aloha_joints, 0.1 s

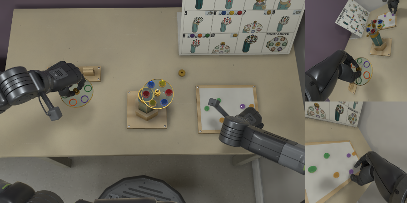R joints 111 45 -125 121 -127 82 -58, 467 -247 41, -1 -1 -100, 78 -63 0, 14, tips 15 27 124, 15 67 126, 6 44 74, -10 40 66, -21 39 59. L joints 125 83 -100 129 94 -67 16, 390 280 215, 0 2 -100, -85 52 1, 4, tips 16 -33 124, 17 -59 125, 6 -45 63, -10 -43 56, -22 -42 51. Torso joints 224. Base. Camera 139 -16 1091, 30 7 -95, 25 -97 1
[2.176, 1.453, -1.745, 2.256, 1.634, -1.171, 0.288, 0.04, 0.016, -0.033, 0.124, 0.017, -0.059, 0.125, 0.006, -0.045, 0.063, -0.010, -0.043, 0.056, -0.022, -0.042, 0.051, 1.935, 0.790, -2.176, 2.103, -2.221, 1.432, -1.012, 0.14, 0.015, 0.027, 0.124, 0.015, 0.067, 0.126, 0.006, 0.044, 0.074, -0.010, 0.040, 0.066, -0.021, 0.039, 0.059, 0.224, 0.000, 0.000, 0.000]

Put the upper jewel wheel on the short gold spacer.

[2.204, 1.342, -1.744, 2.232, 1.666, -1.159, 0.340, 0.00, 0.018, -0.049, 0.119, 0.019, -0.045, 0.119, 0.006, -0.044, 0.063, -0.010, -0.043, 0.056, -0.022, -0.042, 0.051, 1.925, 0.787, -2.180, 2.097, -2.227, 1.426, -1.009, 0.14, 0.015, 0.026, 0.124, 0.015, 0.067, 0.126, 0.006, 0.043, 0.074, -0.010, 0.040, 0.066, -0.021, 0.039, 0.059, 0.227, 0.000, 0.000, 0.000]
